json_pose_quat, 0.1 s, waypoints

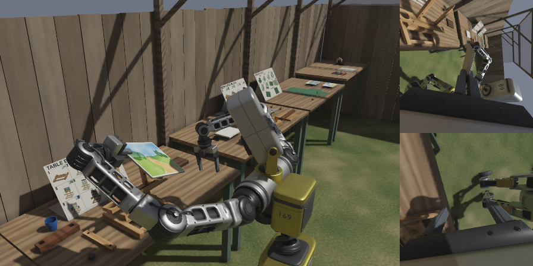R 419 -187 249, -18 -1 -98, -98 -3 18, 88. L 380 379 573, 16 -92 -37, -40 -40 82, 6. Base. Camera -351 1049 1036, 51 -77 -38, -83 -55 0
{"right": {"position": [0.419, -0.187, 0.249], "rotation": [0.066, 0.714, -0.695, -0.060], "gripper": 0.088}, "left": {"position": [0.380, 0.379, 0.573], "rotation": [0.531, 0.817, -0.129, 0.182], "gripper": 0.006}, "base": [0.000, 0.000, 0.000]}

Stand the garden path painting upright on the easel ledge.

{"right": {"position": [0.420, -0.187, 0.248], "rotation": [0.070, 0.716, -0.692, -0.063]}, "left": {"position": [0.379, 0.380, 0.573], "rotation": [0.533, 0.815, -0.130, 0.185], "gripper": 0.000}, "base": [0.059, 0.000, -0.008]}
